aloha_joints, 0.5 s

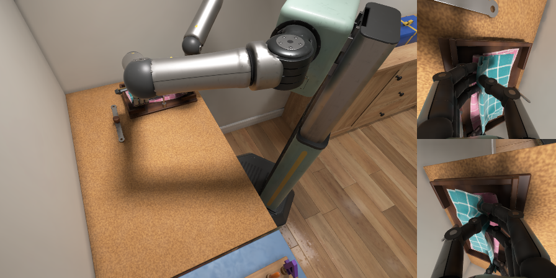R joints 90 -7 -125 89 -67 -19 48, 513 12 59, 36 -16 -92, -69 61 -38, 0, tips 0 -6 142, 23 0 144, 0 11 146, -23 -1 144. L joints 84 37 -115 85 -37 -7 -84, 647 164 65, 34 -26 -90, 69 -59 43, 0, tips 0 -6 141, 23 -23 146, 0 -22 147, -23 -18 145. Torso joints 794. Base. Camera 40 794 903, 21 -55 -81, -89 -44 7
[1.463, 0.638, -1.998, 1.483, -0.637, -0.127, -1.461, 0.00, 0.000, -0.006, 0.141, 0.023, -0.023, 0.146, 0.000, -0.022, 0.147, -0.023, -0.018, 0.145, 1.569, -0.119, -2.174, 1.545, -1.176, -0.340, 0.832, 0.00, 0.000, -0.006, 0.142, 0.023, 0.000, 0.144, 0.000, 0.011, 0.146, -0.023, -0.001, 0.144, 0.794, 0.000, 0.000, 0.000]

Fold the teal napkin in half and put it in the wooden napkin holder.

[1.464, 0.659, -2.001, 1.509, -0.634, -0.137, -1.463, 0.00, 0.000, -0.002, 0.142, 0.023, -0.022, 0.146, 0.000, -0.016, 0.146, -0.023, -0.018, 0.145, 1.563, -0.133, -2.170, 1.546, -1.187, -0.342, 0.849, 0.00, 0.000, -0.005, 0.142, 0.023, 0.004, 0.145, 0.000, 0.009, 0.145, -0.023, 0.003, 0.145, 0.794, 0.000, 0.000, 0.000]
